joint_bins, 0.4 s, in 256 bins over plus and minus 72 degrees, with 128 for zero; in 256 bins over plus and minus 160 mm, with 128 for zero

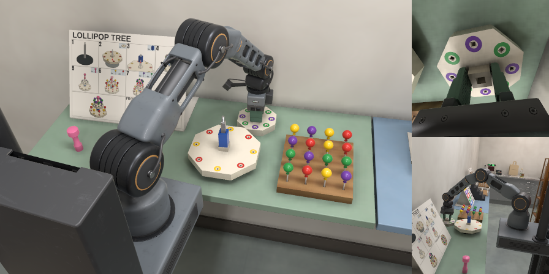R joints 14 59 75 0 47 -111, 598 -133 39, -1 0 -100, 99 13 -1, 35. Torso joints 536. Base. Camera -426 -391 894, 68 30 -67, 35 -94 -6

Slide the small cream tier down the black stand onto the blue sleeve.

128 127 128 128 129 128 58 128 128 128 128
